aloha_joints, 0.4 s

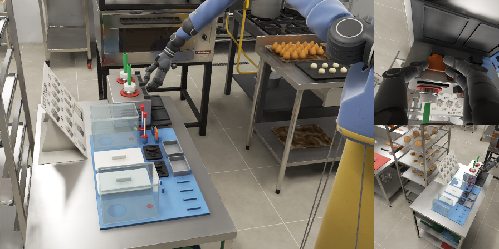R joints 57 130 -119 88 1 17 10, 29 -1114 123, 45 -34 -83, 56 83 -3, 37, tips 0 -31 176, 15 25 177, -15 32 178. Torso joints 837. Base. Camera 1535 -42 1000, -75 -42 -51, -51 86 6
[0.994, 2.263, -2.073, 1.541, 0.023, 0.298, 0.171, 0.24, 0.000, -0.031, 0.176, 0.015, 0.025, 0.177, -0.015, 0.032, 0.178, 0.837, 0.000, 0.000, 0.000]

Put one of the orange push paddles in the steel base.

[1.008, 2.252, -2.090, 1.534, 0.029, 0.292, 0.168, 0.15, 0.000, -0.024, 0.175, 0.015, 0.025, 0.177, -0.015, 0.022, 0.176, 0.837, 0.000, 0.000, 0.000]
